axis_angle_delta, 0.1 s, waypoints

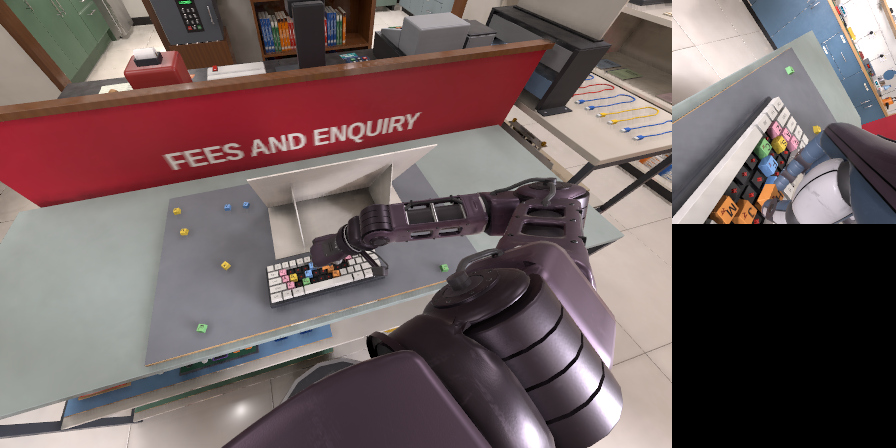R 351 -171 81, 24 -8 -97, 33 94 0, 3, tips 13 29 105, 13 52 106, 6 37 54, -8 35 49, -18 34 44. Base. Head -34 54. Camera 111 -43 625, 49 -32 -81, -55 -83 0

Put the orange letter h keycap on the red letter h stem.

position: 0.5 0.6 -0.6; rotation: 0.01 0.02 1.00 0.8; gripper: 0.0; thumb: 0.1 0.9 -0.3; index: 0.2 -1.0 -0.3; middle: 0.0 0.0 0.1; ring: 0.0 -0.1 0.1; little: 0.0 0.0 0.0
base: 0.1 0.1 0.0
head: 0.4 0.1
